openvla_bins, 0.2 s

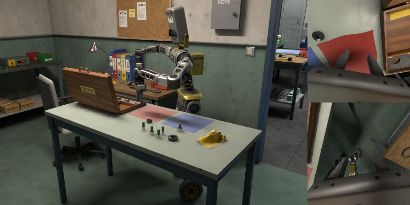R -130 -246 2453, 1 96 30, -4 -30 95, 68. L -100 -18 1931, 1 95 31, -40 -28 87, 53. Base. Camera 680, -1 -95 -30

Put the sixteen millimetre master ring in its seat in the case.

128 128 128 128 128 128 158 140 136 101 127 116 124 124 128 128 128
